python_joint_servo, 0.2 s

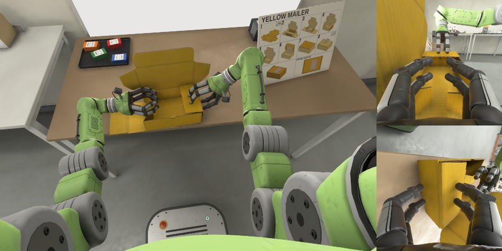R joints 10 6 62 29 90 -130 -47, 562 -114 808, -3 68 -74, -3 74 68, 62, tips 19 -38 147, 18 40 146, -18 39 147, -18 -38 146. L joints 14 19 29 29 131 -126 30, 571 65 834, 4 -100 -2, -100 -4 -2, 26, tips 19 21 147, 18 -21 147, -18 -21 147, -18 21 146. Torso joints 599. Base. Camera 98 -9 1429, 49 -7 -87, -13 -99 0
right.servo_j([0.176, 0.111, 1.088, 0.500, 1.573, -2.276, -0.819])
right.gripper.move(0.062)
right.move_thumb(0.019, -0.038, 0.147)
right.move_index(0.018, 0.040, 0.146)
right.move_middle(-0.018, 0.039, 0.147)
right.move_ring(-0.018, -0.038, 0.146)
left.servo_j([0.241, 0.334, 0.513, 0.504, 2.282, -2.203, 0.532])
left.gripper.move(0.026)
left.move_thumb(0.019, 0.021, 0.147)
left.move_index(0.018, -0.021, 0.147)
left.move_middle(-0.018, -0.021, 0.147)
left.move_ring(-0.018, 0.021, 0.146)
torso.move(0.599)
base.move(0.000, 0.000, 0.000)

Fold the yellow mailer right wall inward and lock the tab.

right.servo_j([0.149, 0.108, 1.089, 0.516, 1.526, -2.268, -0.811])
right.gripper.move(0.053)
right.move_thumb(0.019, -0.033, 0.146)
right.move_index(0.018, 0.034, 0.146)
right.move_middle(-0.018, 0.032, 0.146)
right.move_ring(-0.018, -0.032, 0.146)
left.servo_j([0.241, 0.349, 0.490, 0.486, 2.292, -2.207, 0.517])
left.move_ring(-0.018, 0.022, 0.147)
